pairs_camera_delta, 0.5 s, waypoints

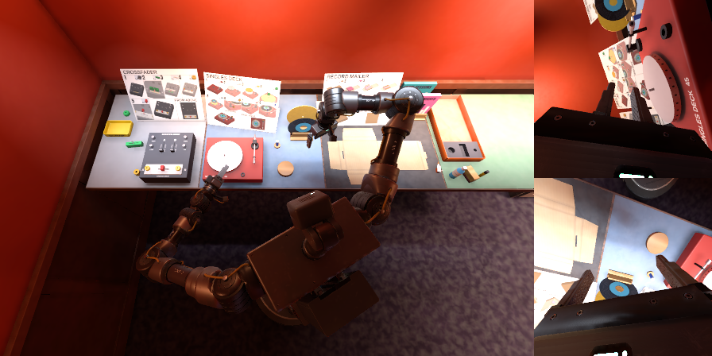R 244 -178 1175, 1 41 91, -87 46 -20, 110. L -205 -46 1238, 44 -77 46, -47 23 85, 28. Base. Camera 1273, -1 -41 -91

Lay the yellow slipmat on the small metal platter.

R: position x=+0 y=+0 z=+0 | L: position x=+14 y=-20 z=-21 rotation rx=+4.3 ry=-11.2 rz=+26.1
